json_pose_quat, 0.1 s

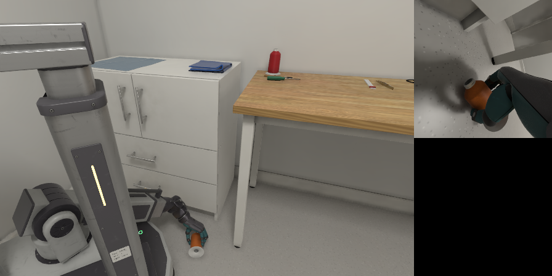R 105 -467 27, -40 19 -90, -37 -93 -4, 46, tips 16 15 122, 20 74 123, 4 76 123, -13 76 119, -28 73 107. Camera -556 -218 1013, 79 -37 -49, -43 -90 -1
{"arm": {"position": [0.105, -0.467, 0.027], "rotation": [0.060, -0.958, 0.179, 0.218], "gripper": 0.046, "thumb": [0.016, 0.015, 0.122], "index": [0.020, 0.074, 0.123], "middle": [0.004, 0.076, 0.123], "ring": [-0.013, 0.076, 0.119], "little": [-0.028, 0.073, 0.107]}}

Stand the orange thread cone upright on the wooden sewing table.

{"arm": {"gripper": 0.030, "thumb": [0.018, 0.046, 0.113], "index": [0.020, 0.053, 0.119], "middle": [0.005, 0.063, 0.120], "ring": [-0.012, 0.073, 0.118], "little": [-0.028, 0.070, 0.107]}}
